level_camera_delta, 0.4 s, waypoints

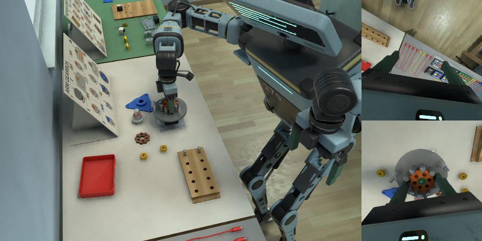R -79 975 1126, 0 100 0, 24 0 -97, 70. L 280 673 560, 0 100 0, 49 0 -87, 110. Base. Camera 1894, -2 69 73, 100 4 0

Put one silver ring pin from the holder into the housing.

R501452497500500500500 B500500500
